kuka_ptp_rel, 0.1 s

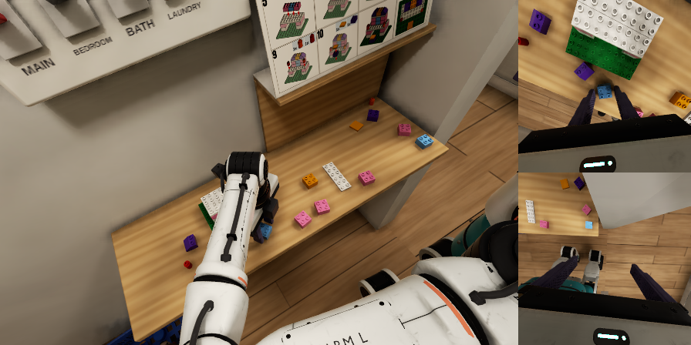R joints 117 52 -78 125 -56 106 -100, 299 -197 282, 0 0 -100, 0 -100 0, 128. L joints 83 87 -96 116 84 -79 69, 349 423 27, 0 0 -100, 64 -77 -1, 45. Torso joints 287. Base. Camera 81 463 652, 56 -13 -82, -39 -91 -13

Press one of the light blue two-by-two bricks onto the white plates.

L: PTP_REL {A1 -0.22, A2 -0.15, A3 -0.12, A4 -0.05, A5 -0.17, A6 0.30, A7 0.14}
